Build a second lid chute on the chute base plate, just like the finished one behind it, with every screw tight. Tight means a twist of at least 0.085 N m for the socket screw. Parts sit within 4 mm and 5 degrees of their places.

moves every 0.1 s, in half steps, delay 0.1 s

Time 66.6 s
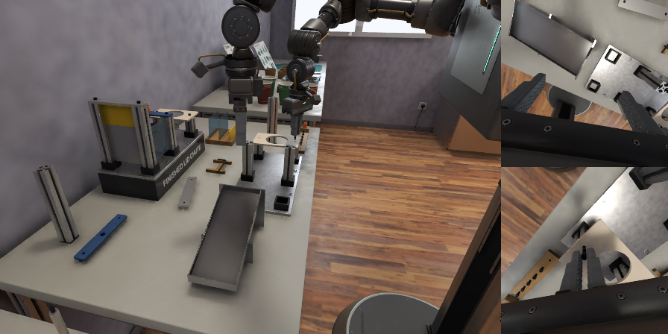C528 R539598493500600500427500432009e576496530 L494563407500600500499500600110e521475355

R500514500
R500512500
R500510500
R500504500
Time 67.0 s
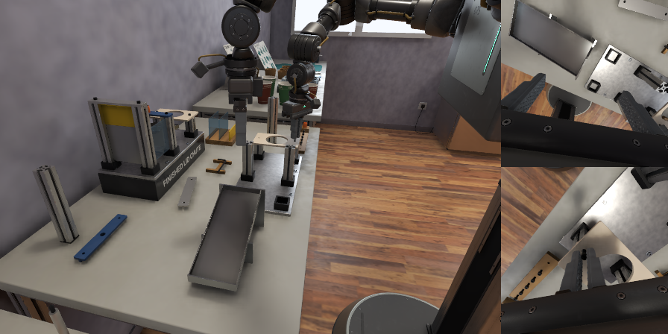C528 R539601493499600500427500432009e575497529 L494563407500600500499500600110e521475355

hold
hold
R500506500
R502510501
R502510501
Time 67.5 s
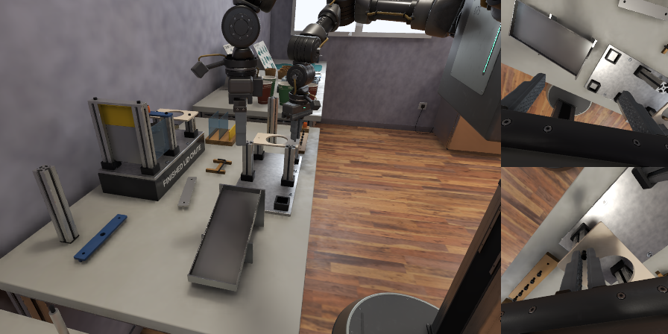C528 R539602493499600500427500432009e575498529 L494563407500600500499500600110e521475355

hold
hold
hold
hold
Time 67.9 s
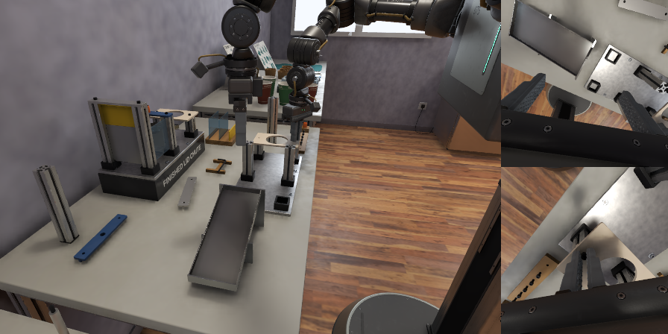C528 R539603493499600500427500432009e575499529 L494563407500600500499500600110e521475355

R500500500500500500517
hold
hold
hold
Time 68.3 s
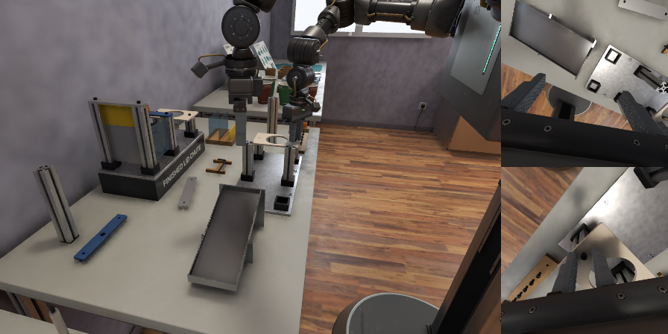C528 R539603493499600500427500432026e575499529 L494563407500600500499500600110e521475355

R501490498
R501474498
R501466506500506500500
R506470513500514500500
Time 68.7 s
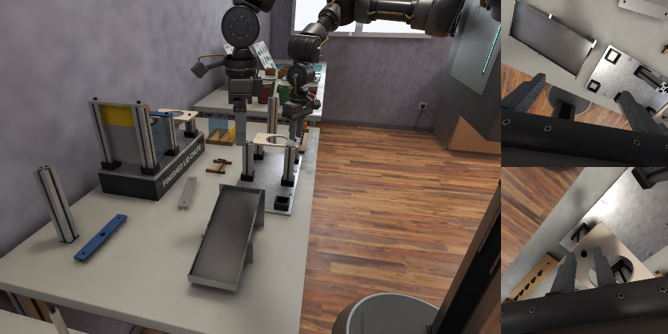C528 R539600493499600500427500432026e575497529 L494563407500600500499500600110e521475355

R510484525498524499500
R513496539498536499500
R518508554500550500500
R523514564500560500500
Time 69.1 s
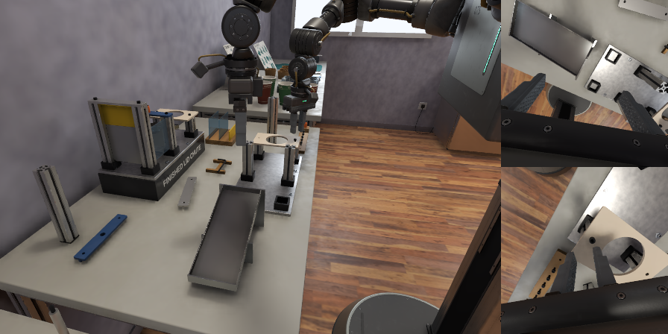C528 R541598499500600500414500449026e579495534 L494563407500600500499500600110e521475355

R527524574500568500500
R528534579500576500500
R527544577500574500500
R523550569500566500500
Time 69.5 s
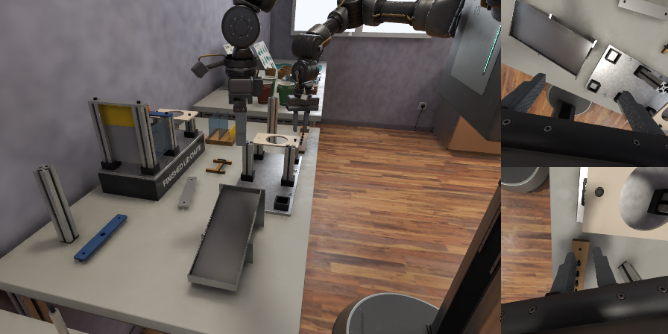C528 R547603515500600500400500497026e588500543 L495563407500600500499500600110e521475355

R520550558500554500500
R516544546500542500500e521528516
R511532531502530501500e514516509
R508522521502522501500
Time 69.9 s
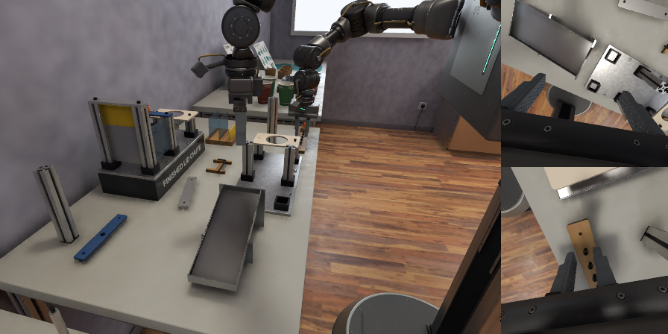C528 R551613526500600500406500533026e595508548 L494563407500600500499500600110e521475355

R506512513500512500500
hold
R500500500500500500500
hold
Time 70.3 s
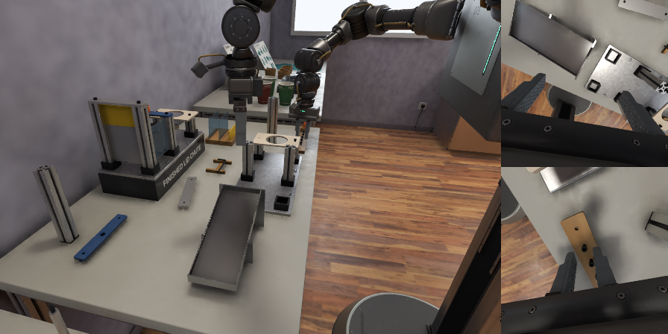C528 R552615528500600500408500540026e597509549 L494563407500600500499500600110e521475355

hold
hold
R500512500
R500526500
R501530498
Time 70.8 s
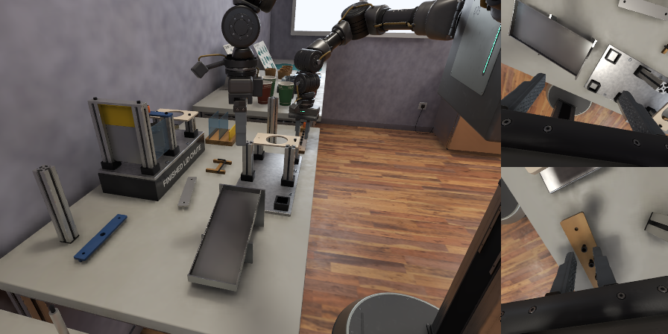C528 R551616528500600500408500540026e596510549 L494563407500600500499500600110e521475355

R500524500
R500514500
hold
hold
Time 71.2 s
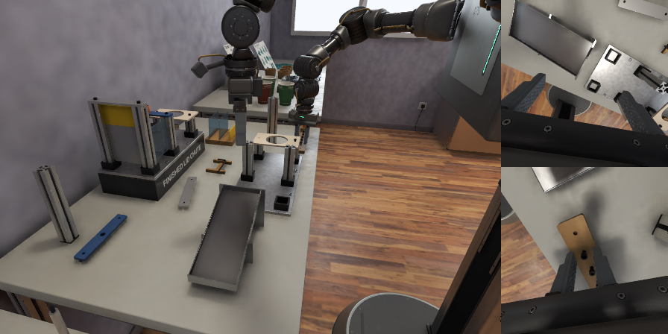C528 R552621528500600500408500540026e595513548 L494563407500600500499500600110e521475355

R500498500500502500474
hold
R500500500500500500500
hold
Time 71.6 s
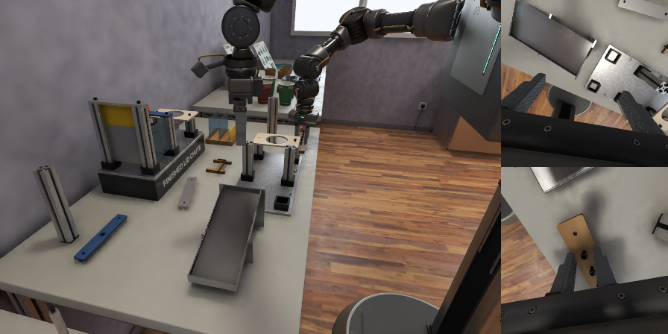C528 R551621528500600500409500541026e595513548 L494563407500600500499500600110e521475355

R501500498
hold
hold
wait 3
R500480500
